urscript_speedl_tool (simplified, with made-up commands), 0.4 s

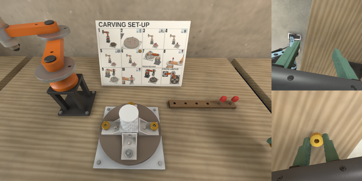R 474 419 116, 1 100 1, 57 0 -82, 25. L -480 261 52, -1 100 1, 2 -1 100, 68. Base. Head 0 50. Camera 468, 0 77 64, 100 0 0

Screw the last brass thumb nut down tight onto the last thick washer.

right: speedl(in_tool([-0.144, -0.164, -0.054, 0.01, -0.01, -0.70]), a=5)
right: rq_move(255)
left: speedl(in_tool([0.000, 0.000, 0.000, 0.00, 0.00, 0.00]), a=5)
left: rq_move(98)
set_base([0.000, 0.000, 0.000])
set_head([0.00, 0.00])
